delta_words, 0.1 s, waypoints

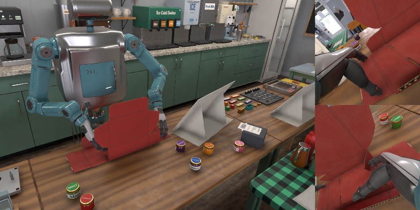R -225 628 909, 79 47 38, 8 54 -84, 96, tips 15 -12 123, 21 107 124, 4 106 126. L 24 689 1072, -14 98 -16, -57 5 82, 96, tips 15 12 122, 22 -106 124, 4 -106 126. Base. Camera 706, 2 44 90, 100 -4 0

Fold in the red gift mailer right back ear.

R right 3 down 1 tipaway 0t500500500i501497501m500500500 L down 15 away 2 tipaway 1 tipleft 1 close 8t500495501i500500500m498500501 B500500500
